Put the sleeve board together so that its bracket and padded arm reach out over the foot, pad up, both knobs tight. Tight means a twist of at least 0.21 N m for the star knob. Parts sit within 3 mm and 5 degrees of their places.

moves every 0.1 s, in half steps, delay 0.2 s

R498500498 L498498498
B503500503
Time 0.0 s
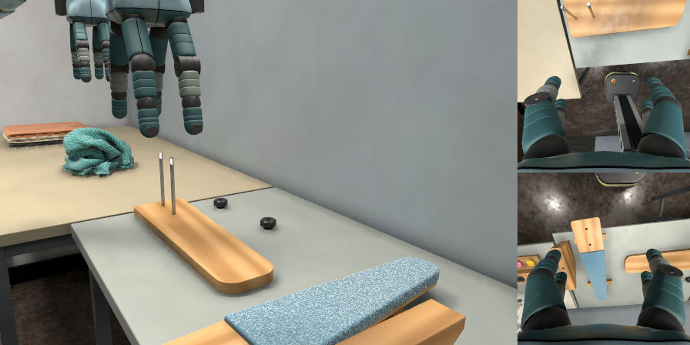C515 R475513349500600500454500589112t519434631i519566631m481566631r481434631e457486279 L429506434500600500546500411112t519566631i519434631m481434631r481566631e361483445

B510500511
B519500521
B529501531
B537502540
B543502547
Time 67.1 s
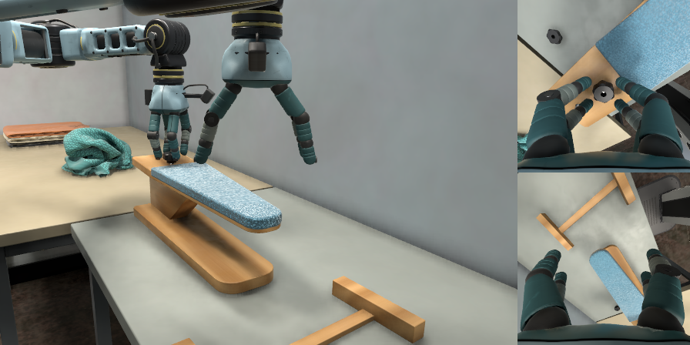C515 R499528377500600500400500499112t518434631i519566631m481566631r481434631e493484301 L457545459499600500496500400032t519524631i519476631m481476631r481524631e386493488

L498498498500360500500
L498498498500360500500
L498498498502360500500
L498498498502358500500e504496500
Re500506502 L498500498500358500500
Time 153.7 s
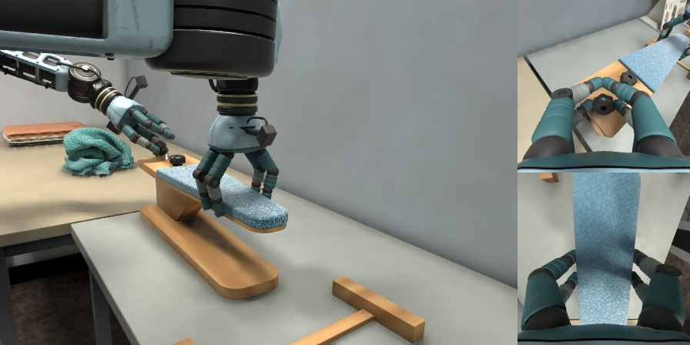C515 R493553403500600500416500446063t519462631i519541632m481543632r481458631e491492326 L450542472581554477484483403000t519504630i519492631m481478631r481522631e336485467

L508488494498478538500e545426522
L510490493498478538500
L508490496498478538500
L510490496500478536500
L510490498500478538500
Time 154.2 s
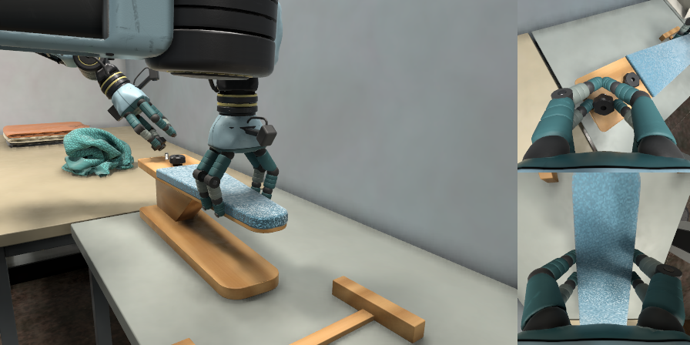C515 R493553403500600500416500446063t519462631i519541632m481543632r481458631e491492326 L451540472567573487502481402000t519503630i519492631m481478631r481522631e342471470

L510490498500478538500
L508492500500476538500
L510494498500476536500
L510494496500476536500
L512496497500478538500
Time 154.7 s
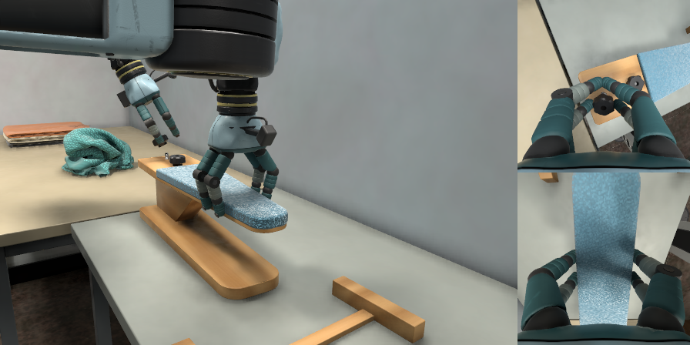C515 R493553403500600500416500446063t519462631i519541632m481543632r481458631e491492326 L452539472546589495522483404000t519503630i519492631m481478631r481522631e352470476

L512498497500478538500
L512500499500478538500
L510500498498478538500
L510502496498478538500
L510504495500480538500
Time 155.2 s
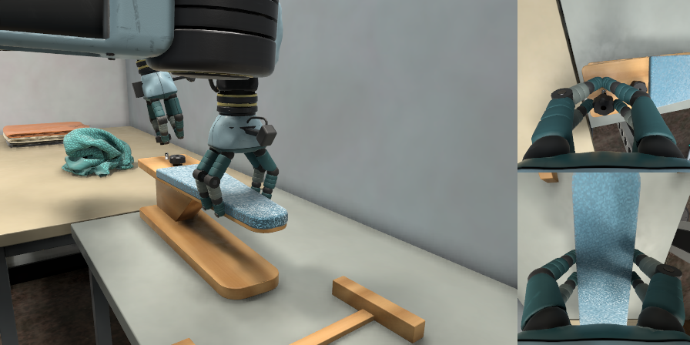C515 R493553403500600500416500446063t519462631i519541632m481543632r481458631e491492326 L454539472520598500541491409000t519503630i519492631m481478631r481522631e366484485

L508504494501486528500
hold
hold
L496498496
hold
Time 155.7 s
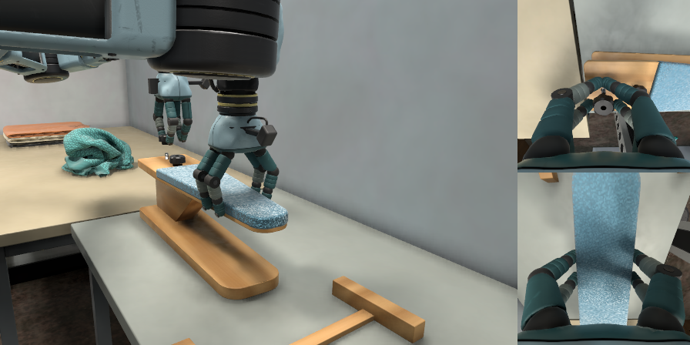C515 R493553403500600500416500446063t519462631i519541632m481543632r481458631e491492326 L456540472500600500552500415000t519503630i519492631m481478631r481522631e382500487

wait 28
L498500498
L498510498502500500500
L496520498
L496526498504500502500
L496524498
